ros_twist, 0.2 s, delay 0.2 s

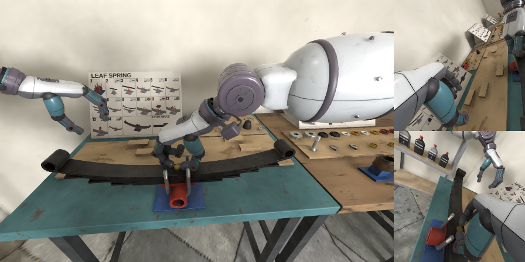R 576 25 97, 2 6 -100, 31 95 7, 6, tips 23 39 133, 27 76 135, 9 54 88. L 718 298 170, 17 -20 -97, -63 73 -26, 57, tips 21 -19 153, 30 -97 155, 6 -96 155. Base. Head -4 31. Camera 270 -6 392, 85 -6 -52, -7 -100 0

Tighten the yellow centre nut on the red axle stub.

right_twist: {linear: {x: -0.004, y: 0.002, z: 0.006}, angular: {x: 0.02, y: 0.00, z: 0.65}}
right_gripper: {position: 0.006}
right_thumb: {thumb_x: 0.000, thumb_y: 0.000, thumb_z: 0.000}
right_index: {index_x: 0.000, index_y: 0.000, index_z: 0.000}
right_middle: {middle_x: 0.000, middle_y: 0.000, middle_z: 0.000}
left_twist: {linear: {x: 0.000, y: 0.000, z: 0.000}, angular: {x: 0.00, y: 0.00, z: 0.00}}
left_gripper: {position: 0.057}
left_thumb: {thumb_x: 0.000, thumb_y: 0.000, thumb_z: 0.000}
left_index: {index_x: 0.000, index_y: 0.000, index_z: 0.000}
left_middle: {middle_x: 0.000, middle_y: 0.000, middle_z: 0.000}
cmd_vel: {linear: {x: 0.000, y: 0.000}, angular: {z: 0.00}}
head: {pan: 0.00, tilt: 0.00}
